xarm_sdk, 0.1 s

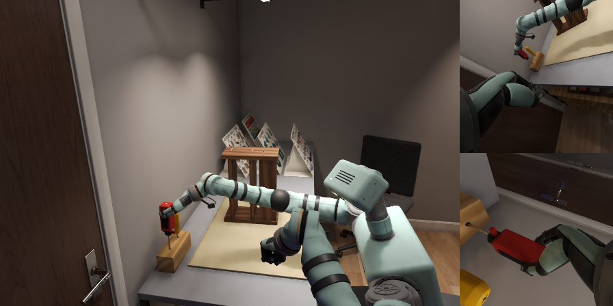R 843 -123 233, 82 -23 -52, 27 96 1, 38, tips 14 12 104, 18 62 106, 4 64 105. L 415 218 285, 4 -3 -100, -77 64 -5, 0, tips 29 -54 86, 17 -35 53, 5 -33 53. Base. Camera 350 923 821, 21 -93 -31, -98 -21 -4
right.set_servo_cartesian([842.8, -123.0, 232.6, 179.3, 58.6, 163.7])
right.set_gripper_position(404)
right.move_thumb(13.7, 12.4, 104.4)
right.move_index(17.5, 62.3, 105.6)
right.move_middle(3.6, 64.3, 105.3)
left.set_servo_cartesian([415.1, 218.3, 285.0, -176.9, 0.1, -129.9])
left.set_gripper_position(0)
left.move_thumb(28.7, -54.1, 86.0)
left.move_index(16.9, -35.2, 53.4)
left.move_middle(4.6, -33.5, 53.4)
base.move(0.0, 0.0, 0.0)

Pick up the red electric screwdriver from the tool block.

right.set_servo_cartesian([843.0, -122.2, 254.0, 179.1, 58.7, 163.6])
right.set_gripper_position(247)
right.move_thumb(14.0, 30.9, 101.1)
right.move_index(16.9, 48.3, 102.5)
right.move_middle(3.7, 58.2, 103.9)
left.set_servo_cartesian([415.0, 218.3, 284.9, -176.9, 0.1, -129.9])
left.move_thumb(28.7, -54.5, 85.9)
left.move_index(17.4, -35.4, 53.9)
left.move_middle(4.6, -33.5, 53.3)
base.move(0.0, 0.1, 0.0)
